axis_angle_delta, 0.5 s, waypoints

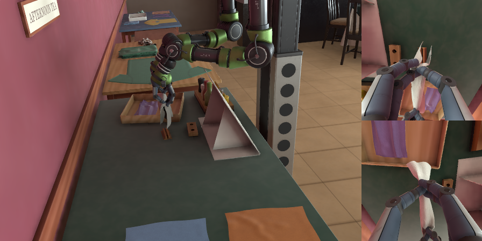R 422 -85 181, -2 0 -100, -100 3 2, 0, tips 0 0 142, 12 2 147, -12 9 143. L 426 77 180, -1 0 -100, 100 -3 -1, 0, tips 0 -2 143, 12 -14 144, -12 -4 148. Base. Camera 472 1471 743, -7 -90 -42, -99 12 -7

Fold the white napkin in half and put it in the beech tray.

right rotation: -0.98 -0.20 0.05 0.1; thumb: 0.0 0.9 -0.5; index: 0.0 -1.4 -0.7; middle: 0.0 -0.2 -0.1
left position: 0.0 0.1 0.0; rotation: -0.98 -0.04 0.17 0.1; thumb: 0.0 -1.1 -0.6; index: 0.0 0.3 -0.1; middle: 0.0 1.6 -0.7
base: 1.1 -11.1 0.1
